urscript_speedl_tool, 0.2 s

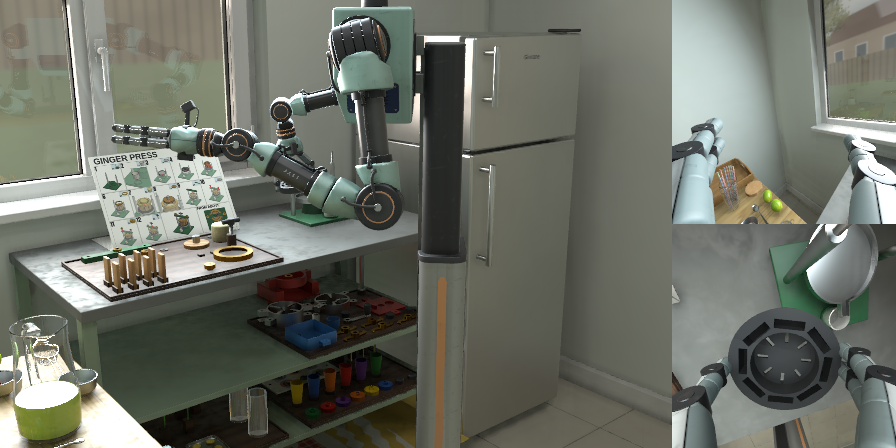R -134 495 2389, 16 98 8, 87 -18 46, 112, tips 0 -65 147, 12 64 148, -12 65 147. L -433 230 1613, -99 -9 13, 12 18 98, 126, tips 0 75 145, 12 -74 147, -12 -74 147. Base. Camera 650, 0 26 97, 100 1 0

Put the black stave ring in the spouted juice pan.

speedl(in_tool([-0.003, 0.002, -0.001, 0.00, 0.00, 0.00]), a=5) # right
rq_move(58) # right
set_thumb([0.000, 0.000, 0.000]) # right
set_index([0.000, 0.000, 0.000]) # right
set_middle([0.000, 0.000, 0.000]) # right
speedl(in_tool([0.001, -0.001, -0.003, 0.00, 0.00, 0.00]), a=5) # left
rq_move(0) # left
set_thumb([0.000, 0.000, 0.000]) # left
set_index([0.000, 0.000, 0.000]) # left
set_middle([0.000, 0.000, 0.000]) # left
set_base([-0.083, -0.092, -0.33])
